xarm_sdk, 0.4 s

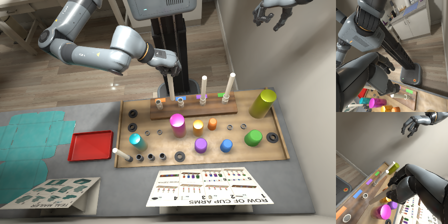R 406 -12 394, 0 0 -100, -4 100 0, 12, tips 17 32 123, 25 60 125, 6 60 125, -14 43 56. L 324 360 472, 2 0 -100, 77 64 1, 42, tips 17 -17 124, 26 -76 125, 6 -76 125, -13 -41 67. Base. Camera 848 23 948, -44 -9 -89, 9 99 -14
right.set_servo_cartesian([405.6, -11.8, 394.4, -180.0, 0.1, -178.0])
right.set_gripper_position(103)
right.move_thumb(16.7, 31.9, 122.9)
right.move_index(24.7, 60.0, 124.6)
right.move_middle(5.6, 60.0, 124.7)
right.move_ring(-13.6, 42.7, 56.1)
left.set_servo_cartesian([323.7, 360.4, 471.6, 179.3, 0.7, 129.9])
left.set_gripper_position(375)
left.move_thumb(16.7, -17.3, 123.6)
left.move_index(26.2, -76.2, 125.1)
left.move_middle(5.6, -76.0, 124.7)
left.move_ring(-13.1, -40.6, 66.8)
base.move(0.0, 0.0, 0.0)

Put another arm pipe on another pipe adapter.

right.set_servo_cartesian([374.3, 18.8, 332.3, -180.0, -0.1, -170.1])
right.set_gripper_position(0)
right.move_thumb(19.7, 54.7, 113.9)
right.move_index(23.7, 48.0, 120.5)
right.move_middle(5.6, 47.1, 118.8)
right.move_ring(-13.4, 42.3, 56.3)
left.set_servo_cartesian([323.9, 360.5, 471.5, 179.3, 0.7, 129.9])
left.set_gripper_position(377)
left.move_thumb(17.2, -16.9, 123.6)
left.move_index(26.6, -76.9, 125.1)
left.move_middle(5.6, -75.6, 124.8)
left.move_ring(-13.2, -40.6, 66.9)
base.move(0.1, 0.0, 0.0)
